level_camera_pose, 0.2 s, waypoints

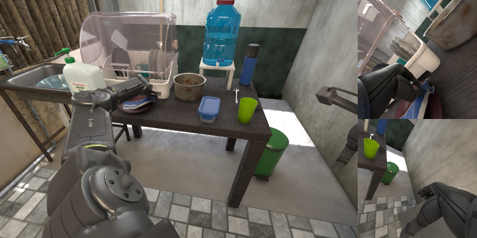R 333 250 218, 0 100 0, 83 0 56, 81, tips 13 -10 103, 18 89 104, 3 90 105, -11 90 102, -24 88 86. L -162 445 798, -10 95 30, -7 30 -95, 0, tips 13 -34 103, 14 -47 104, 6 -38 53, -9 -36 47, -18 -35 43. Camera 504, 0 60 80, 100 0 0
R583563304500600500583500556081t500500500i500500500m500500500r500500500l500500500 L460611450490595530493530405000t500500500i500500500m500500500r500500500l500500500

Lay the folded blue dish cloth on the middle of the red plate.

L460616448483597519493518402000t501493497i501507498l501501501
